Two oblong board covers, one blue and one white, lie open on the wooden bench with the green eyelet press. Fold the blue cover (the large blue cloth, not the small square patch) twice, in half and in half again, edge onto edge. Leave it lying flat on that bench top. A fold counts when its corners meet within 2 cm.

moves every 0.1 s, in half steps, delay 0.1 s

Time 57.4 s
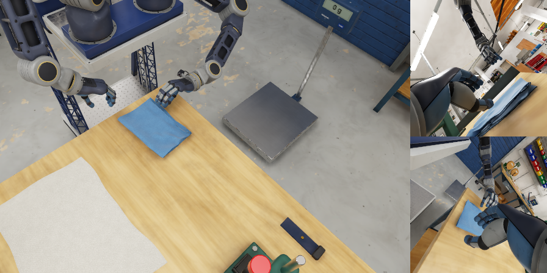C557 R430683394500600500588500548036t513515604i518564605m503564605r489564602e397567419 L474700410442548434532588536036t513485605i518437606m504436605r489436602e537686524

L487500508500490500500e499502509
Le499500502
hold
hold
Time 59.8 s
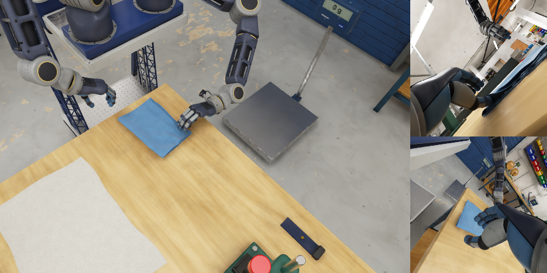C557 R430683394500600500588500548036t513515604i518564605m503564605r489564602e397567419 L492706390439554442539584538024t513479605i518442605m504442605r489442602e544666497

L484498516
L494498505
hold
hold
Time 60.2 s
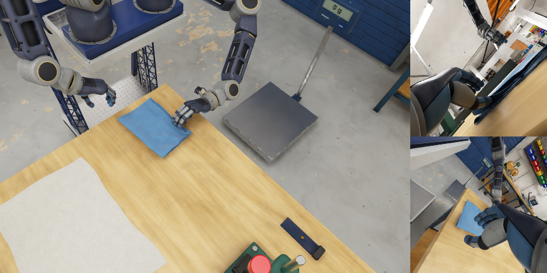C557 R430683394500600500588500548036t513515604i518564605m503564605r489564602e397567419 L489706393439554442539584538024t513479605i518442605m504442605r489442602e544667500

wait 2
L482500512
L464500524501500498500
L456498528
L455498530501500498500
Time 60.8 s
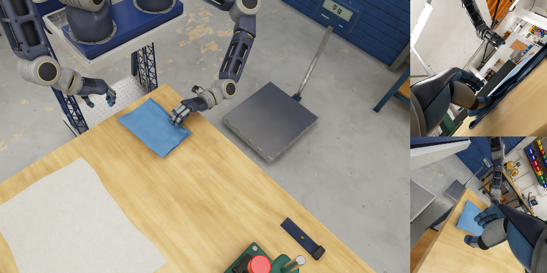C557 R430683394500600500588500548036t513515604i518564605m503564605r489564602e397567419 L485706396440555442540584538024t513479605i518442605m504442605r489442602e544668501

L454500531502500497500
L454500531
L455498530501502498500
L456498528504502498500
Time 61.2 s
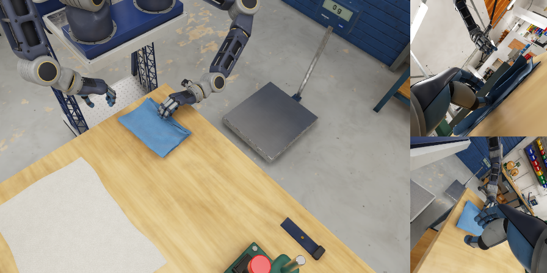C557 R430683394500600500588500548036t513515604i518564605m503564605r489564602e397567419 L475706402441557443541582539024t513479605i518442605m504442605r489442602e544671506

L459498527504500498500
L464498524
L478498514
hold
